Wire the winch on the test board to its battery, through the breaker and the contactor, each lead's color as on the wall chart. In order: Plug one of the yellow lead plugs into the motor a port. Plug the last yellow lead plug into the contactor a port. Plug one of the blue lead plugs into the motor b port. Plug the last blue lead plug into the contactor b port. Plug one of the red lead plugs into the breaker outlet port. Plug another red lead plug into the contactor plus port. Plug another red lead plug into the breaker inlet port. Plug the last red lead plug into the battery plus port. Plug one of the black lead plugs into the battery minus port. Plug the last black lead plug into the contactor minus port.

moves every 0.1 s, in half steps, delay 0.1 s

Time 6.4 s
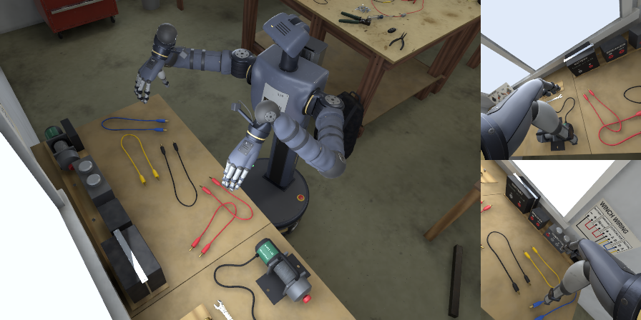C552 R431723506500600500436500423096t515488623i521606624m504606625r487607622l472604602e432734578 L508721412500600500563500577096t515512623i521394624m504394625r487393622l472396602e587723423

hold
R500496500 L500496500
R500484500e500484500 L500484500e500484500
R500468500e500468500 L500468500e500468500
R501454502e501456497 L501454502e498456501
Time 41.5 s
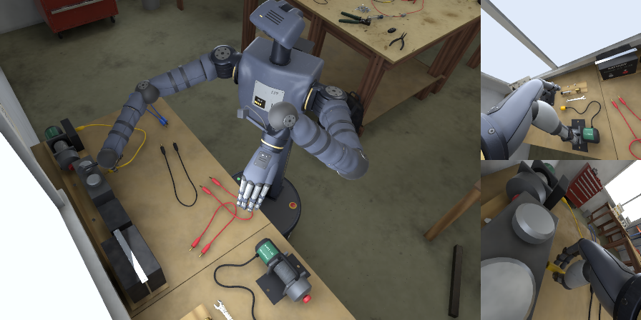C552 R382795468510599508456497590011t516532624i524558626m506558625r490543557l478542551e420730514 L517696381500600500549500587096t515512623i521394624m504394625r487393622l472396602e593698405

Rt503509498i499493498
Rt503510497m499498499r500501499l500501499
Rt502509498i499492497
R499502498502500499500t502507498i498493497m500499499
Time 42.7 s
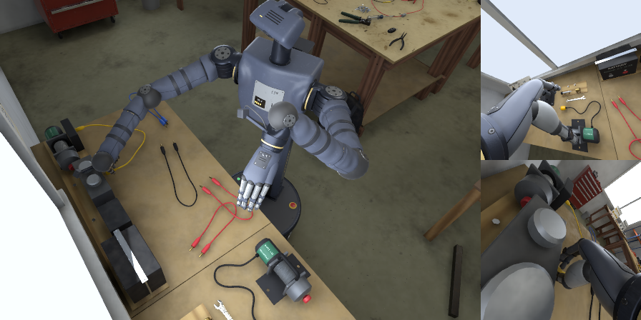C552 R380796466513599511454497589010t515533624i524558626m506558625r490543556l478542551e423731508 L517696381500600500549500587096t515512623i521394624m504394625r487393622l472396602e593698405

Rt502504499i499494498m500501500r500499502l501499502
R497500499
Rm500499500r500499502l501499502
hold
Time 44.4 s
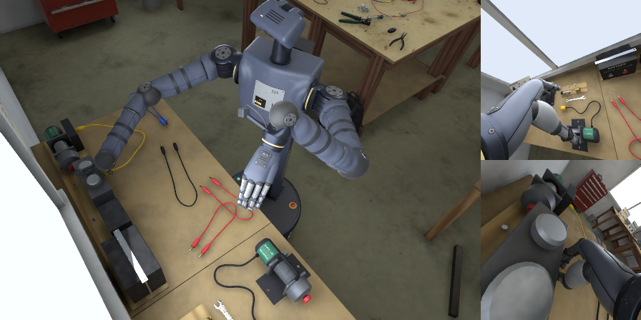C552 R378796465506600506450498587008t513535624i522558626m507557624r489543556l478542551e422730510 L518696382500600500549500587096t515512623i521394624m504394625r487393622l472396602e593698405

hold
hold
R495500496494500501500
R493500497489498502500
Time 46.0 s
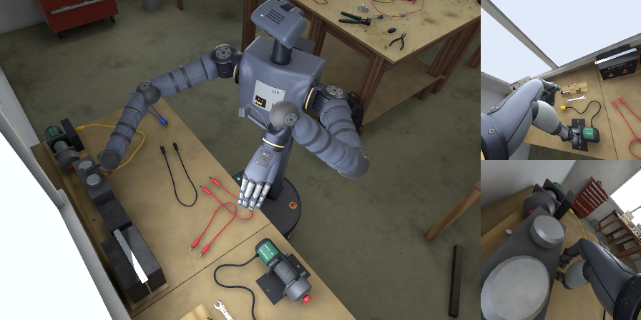C552 R377795464497600507447493585007t512535623i521557626m506557625r489543556l478542551e421730511 L518696382500600500549500587096t515512623i521394624m504394625r487393622l472396602e593698405

R488502491496498500500t513530486m500486493
R486502492491498496500
R487504494490500495500
R487504494491500496500
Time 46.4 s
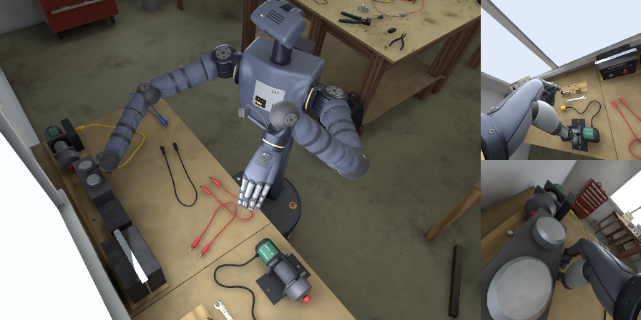C552 R376795464498600506447494584007t513535624i521557626m507557625r489543556l478542551e421730511 L518696382500600500549500587096t515512623i521394624m504394625r487393622l472396602e593698405

Rm498485492
hold
R491504494
hold
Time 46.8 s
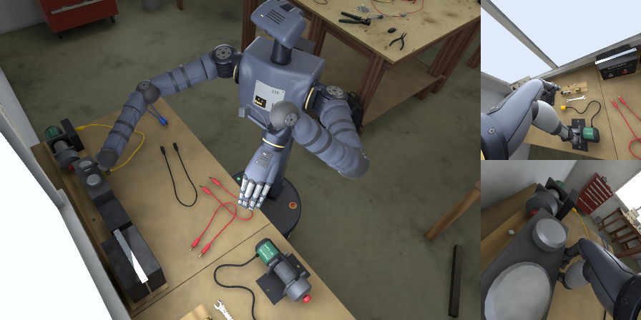C552 R376795464500600502447498585007t513535624i521557626m506557625r489543556l478542551e420730513 L518696382500600500549500587096t515512623i521394624m504394625r487393622l472396602e593698405

hold
R490504495496500498500
R490504495493500497500
R489504493
hold
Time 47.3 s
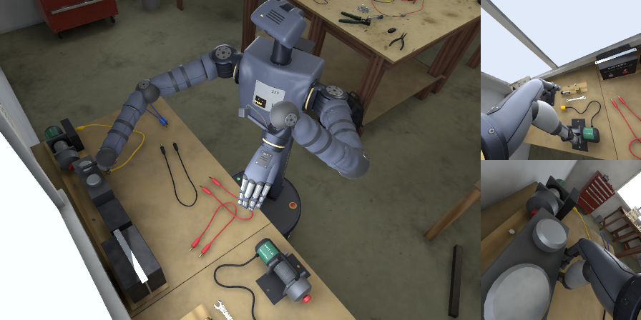C552 R376795464502600500447501584007t513535624i521557626m506557625r489543556l478542551e420730514 L518696382500600500549500587096t515512623i521394624m504394625r487393622l472396602e593698405

R489504490501500502500
R489504490503500505500
hold
Rt506530486i499482492m500487493
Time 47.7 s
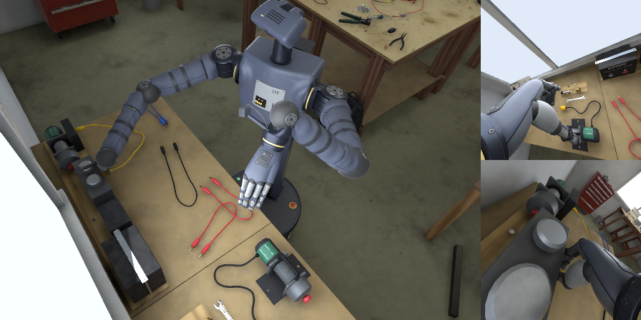C552 R376795463501600502447499584007t513535624i521557626m506557625r489543556l478542551e420730513 L518696382500600500549500587096t515512623i521394624m504394625r487393622l472396602e593698405

hold
hold
R491506494
R492506495
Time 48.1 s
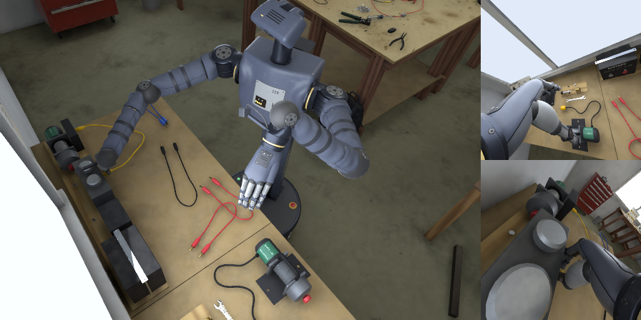C552 R375795463500600502447498585007t511535623i523556625m507557625r489543556l478542551e420730512 L518696382500600500549500587096t515512623i521394624m504394625r487393622l472396602e593698405

R495506496
R499506498500500500500
R500504500t509530487m498486493
R502504499
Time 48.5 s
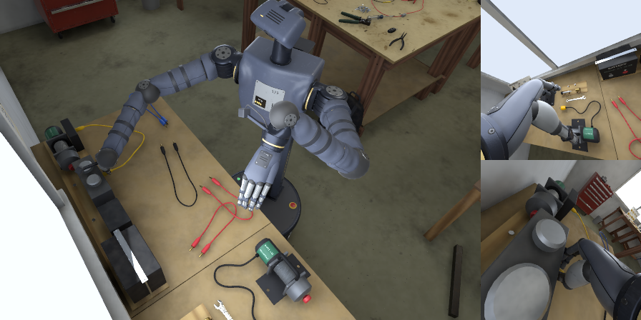C552 R376795464500600502447498585007t512535623i524556625m507557625r489543556l478542551e420730513 L518696381500600500549500587096t515512623i521394624m504394625r487393622l472396602e593698405

R503504501
hold
R503504501
hold
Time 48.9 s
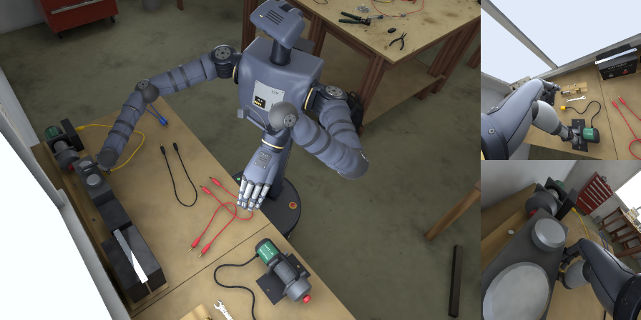C552 R376795464500600502447498585006t513535624i524556626m505557625r489543556l478542551e420730514 L517696381500600500549500587096t515512623i521394624m504394625r487393622l472396602e593698405

hold
Rt505523491i497486495m500490495
Rt502508498i499495499m500497499
Rt500499500i500501500m500501500
Rt500498500i500502500m500502500
Rt500497499i500503499m500504500
Rt500496500i500504500m500505500
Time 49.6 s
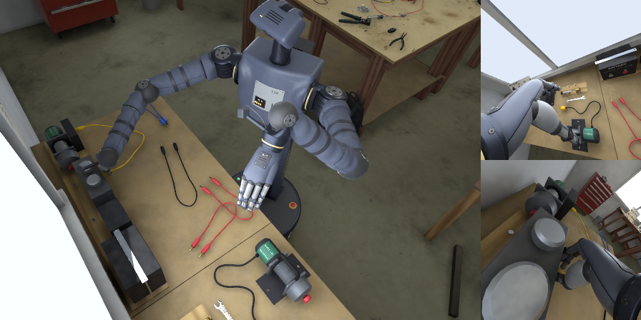C552 R376795464500600502447498585011t513533624i524559626m505558625r489543556l478542551e420730514 L517696381500600500549500587096t515512623i521394624m504394625r487393622l472396602e593698405

Rt501488500i501514499m500512500r500498503l501498503
Ri499513500m501511501r501497504l500499503
Rt501493500r500498506l500499504
Ri499502500m501503500l500499502
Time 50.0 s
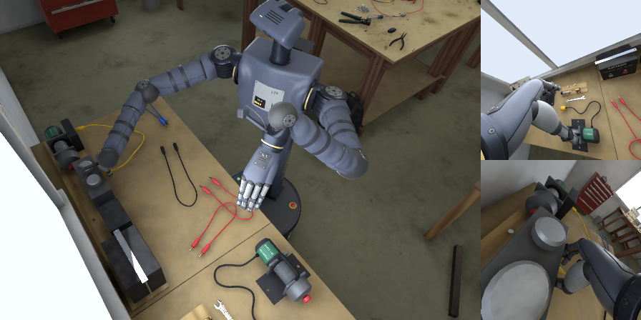C552 R376796464500600502447499585034t514522624i524572625m505570625r490541559l478541554e420730514 L517696381500600500549500587096t515512623i521394624m504394625r487393622l472396602e593698405

Rl501498504
Rt501500501r500500502
Rr500500502l501499503
R500492500r500500502
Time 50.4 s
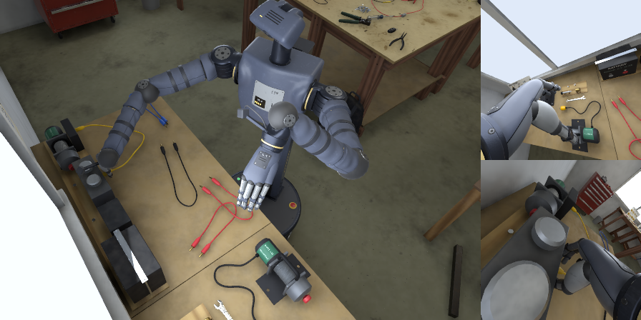C552 R376795464500600502447498585036t515521624i524572625m506572625r490540563l479539558e420730514 L517696381500600500549500587096t515512623i521394624m504394625r487393622l472396602e593698405

R500484500r500500502
R503472501l500500501
R504464502
R508462505
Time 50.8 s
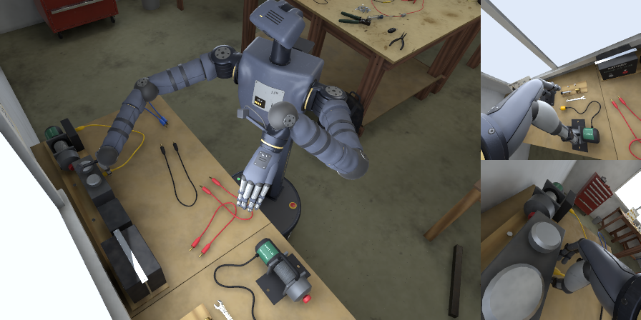C552 R377791464500600502447498585036t515521625i524572625m506572625r490540566l479539559e419728515 L517696381500600500549500587096t515512623i521394624m504394625r487393622l472396602e593698405

R510466508
R507476507
R505486504
R501494502
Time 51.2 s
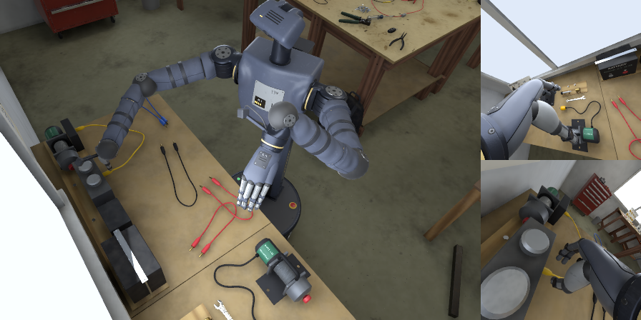C552 R378785465500600502447498585036t515521625i524572625m506572625r490540566l479539559e417725518 L517696381500600500549500587096t515512623i521394624m504394625r487393622l472396602e593698405

hold
hold
R503500505500496500500
R507498512500492500500
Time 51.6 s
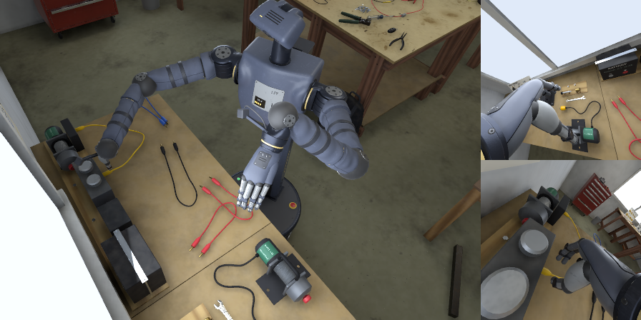C552 R378784465500600502447499585036t515521625i524572625m506572625r490540566l479539559e417725518 L517696381500600500549500587096t515512623i521394624m504394625r487393622l472396602e593698405

R513496520500488500500
R517494527498482501500
R523492537497476499500
R528492544499472498500
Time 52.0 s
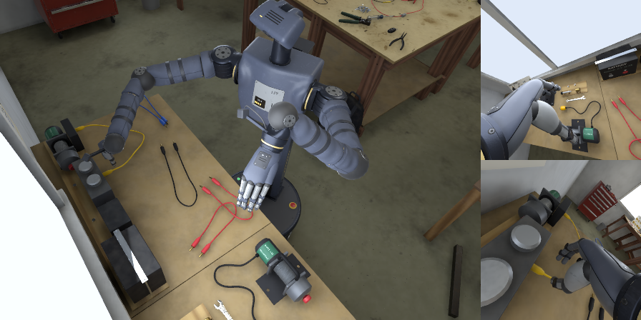C552 R382783472499600501435499576036t515521625i524572625m506572625r490540566l479539559e414723530 L517696381500600500549500587096t515512623i521394624m504394625r487393622l472396602e593698405

R530494552500468500500
R530494556498468501500
R532496555497468499500
R532498555499466498500
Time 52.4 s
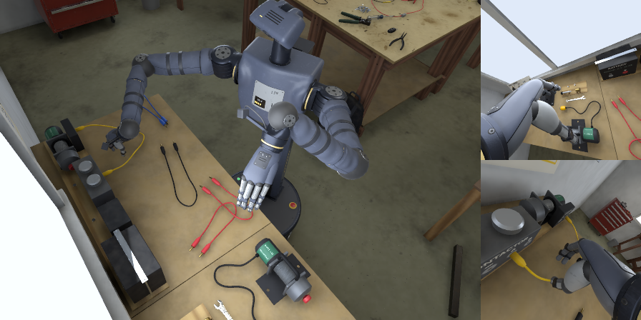C552 R388782482498600499420499560036t515521625i524572625m506572625r490540566l479539559e413721544 L517696381500600500549500587096t515512623i521394624m504394625r487393622l472396602e593698405

R532496555500466500500
R533494553500468500500
R533496553497468499500
R533498553497466499500
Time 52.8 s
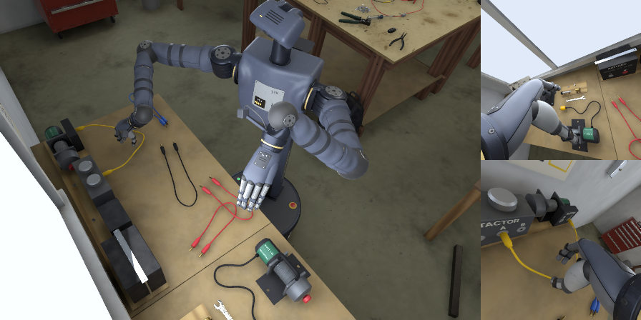C552 R395781494499600498407499538036t515521625i524572625m506572625r490540566l479539559e415718562 L517696381500600500549500587096t515512623i521394624m504394625r487393622l472396602e593698405

R531498554500466500500
R531500554500466500500
R530502552499466498500
R529506550499468498500
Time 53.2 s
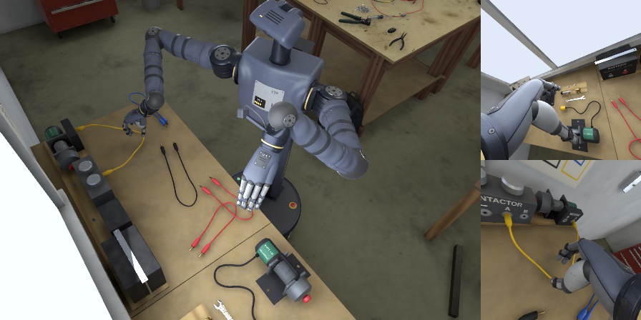C552 R402781505499600497401499512036t515521625i524572625m506572625r490540566l479539559e422713580 L517696381500600500549500587096t515512623i521394624m504394625r487393622l472396602e593698405

R530510552500468500500e550476573
R531514554500466500500
R532516551499466498500
R533522550500466500500
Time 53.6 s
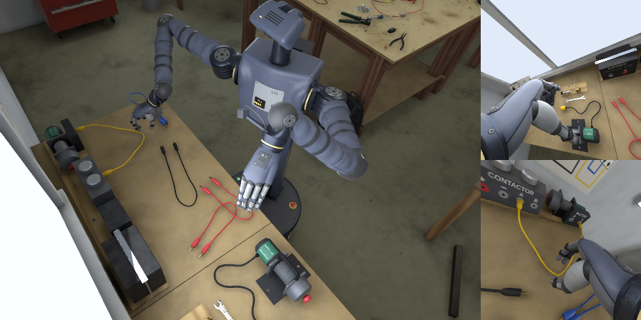C552 R409783517500600497401500486036t515521625i524572625m506572625r490540566l479539559e433707596 L517696381500600500549500587096t515512623i521394624m504394625r487393622l472396602e592698405

R532528551500468500500
R528530553499468498500e557468542
R528532553499466498500
R530534552500466500500e553482535
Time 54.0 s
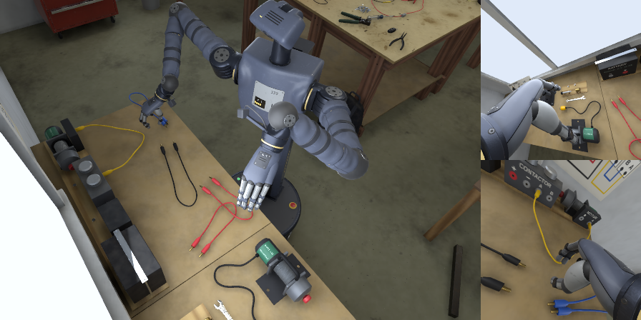C552 R416790528501600497408500462036t515521625i524572625m506572625r490540566l479539559e445699607 L517696381500600500549500587096t515512623i521394624m504394625r487393622l472396602e592698405

R528534549500470500500e559506538
R523530540498474501500e558518537
R520524532499478498500e546514528
R514520527499482498500
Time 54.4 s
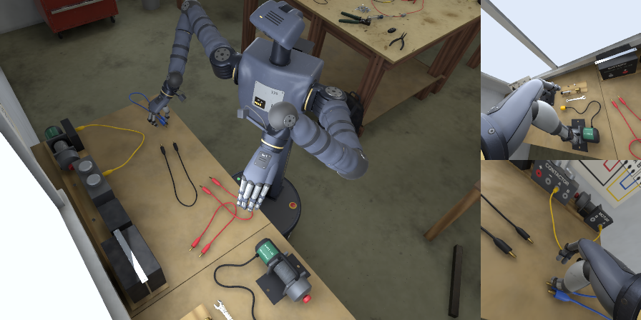C552 R422797538501600497419499442036t515521625i524572625m506572625r490540566l479539559e458699615 L517696381500600500549500587096t515512623i521394624m504394625r487393622l472396602e592698405

R509516518500488500500
R506510510500492500500
hold
hold
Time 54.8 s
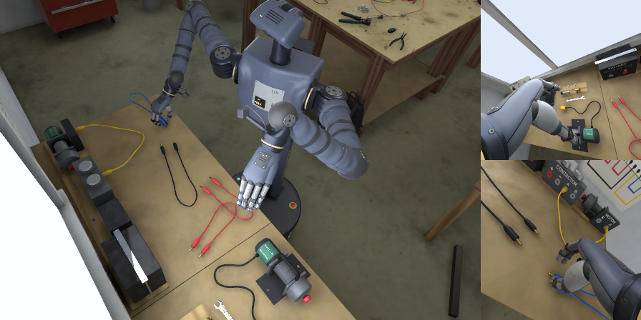C552 R424800542502600497424500435036t515521625i524572625m506572625r490540566l479539559e462700617 L517696381500600500549500587096t515512623i521394624m504394625r487393622l472396602e593698405

hold
R501506497
R501512494
R501518494
R501522497
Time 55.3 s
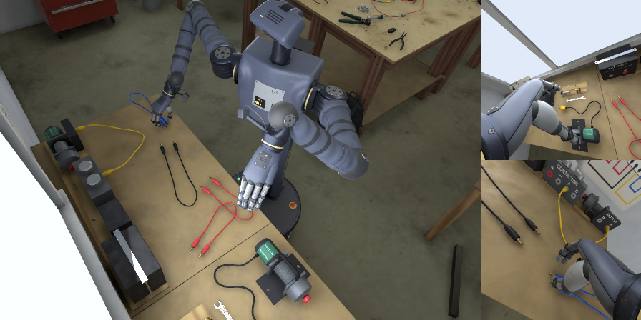C552 R424801541502600497424500435036t515521625i524572625m506572625r490540566l479539559e462702617 L517696381500600500549500587096t515512623i521394624m504394625r487393622l472396602e593698405

R500524500
R500524500
R500518500
R502512499
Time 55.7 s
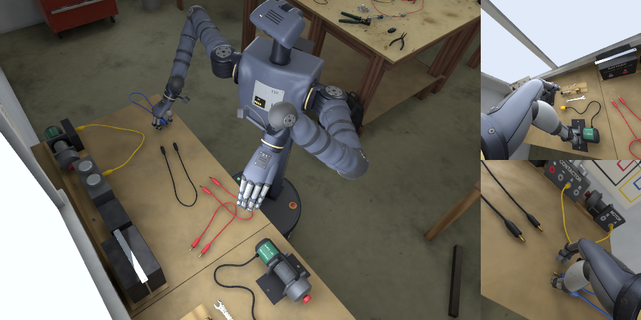C552 R424806541502600497424500435036t515521625i524572625m506572625r490540566l479539559e463709618 L517696381500600500549500587096t515512623i521394624m504394625r487393622l472396602e593698405

hold
hold
hold
R494502499e501508502
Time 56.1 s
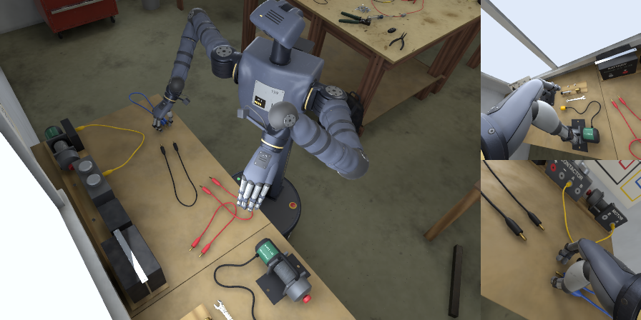C552 R425808540502600497424500435036t515521625i524572625m506572625r490540566l479539559e464711619 L517696381500600500549500587096t515512623i521394624m504394625r487393622l472396602e593698405

R488502496
R482502494t500501499e494512499
R480502494
R477502493t499502499e491510496
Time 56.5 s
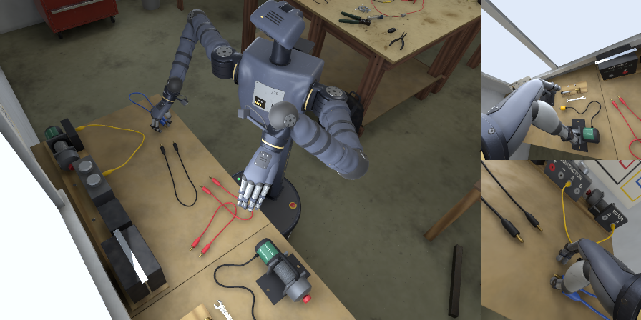C552 R422808539502600497424500435037t516520624i524572625m506571625r490540566l479539559e463713618 L517696381500600500549500587096t515512623i521394624m504394625r487393622l472396602e592698405

R479500492m500501501
R480500491m500502501e490510495
R481502488
R482502486e486514492
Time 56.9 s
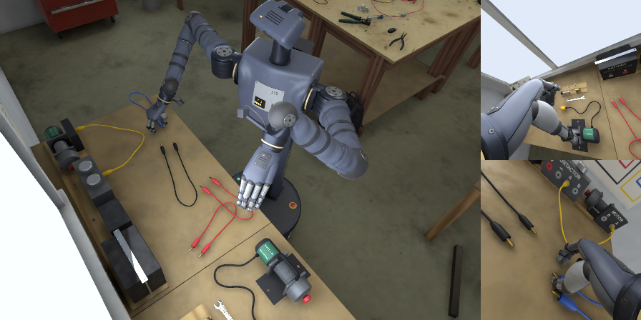C552 R417808538502600497424500435035t515521624i524572625m506571625r490540566l479539559e460714617 L517696381500600500549500587096t515512623i521394624m504394625r487393622l472396602e592698405

R483502487t500500501m501503501
R484498489
R489494493m500504501
R499488498m500502501
